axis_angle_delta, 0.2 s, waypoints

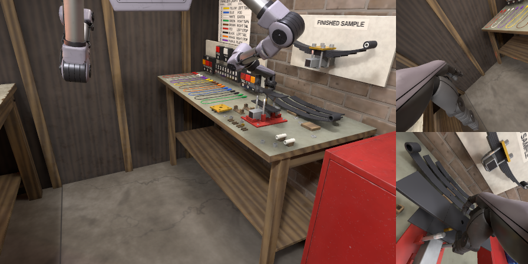R 118 -530 997, -28 -9 -95, 3 -100 9, 23, tips 15 20 109, 23 73 109, 5 45 63, -12 43 55, -28 40 51. L 439 298 1143, 0 0 -100, -100 0 0, 96, tips 15 12 123, 26 -105 124, 5 -106 125, -16 -106 122, -40 -102 103. Base. Camera -990 86 1353, 88 -22 -41, -25 -97 -1

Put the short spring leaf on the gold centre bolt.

right position: -0.5 0.3 -0.7; rotation: 0.81 0.29 -0.51 0.2; gripper: 0.8; thumb: 0.3 2.1 -0.7; index: -0.2 -1.9 -0.9; middle: 0.0 0.0 0.0; ring: 0.0 -0.1 0.1; little: 0.0 0.0 0.0
left position: 0.0 0.0 0.0
